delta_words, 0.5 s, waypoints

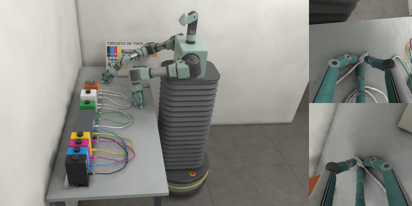R -368 1163 2030, -64 77 -8, 76 64 10, 22, tips 0 -20 146, 17 8 146, -17 8 146. L -54 1163 1696, 24 76 -60, 27 -65 -71, 22, tips 0 20 147, 16 -8 146, -17 -8 146. Base. Camera 1181, 3 56 83, 100 -4 0

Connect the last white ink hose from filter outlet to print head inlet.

R right 1 down 9 tipaway 0 open 4t500500500i502503501m499503501 L right 1 down 7 tipaway 0 close 7t500500500i488505499m511504500 B500500500
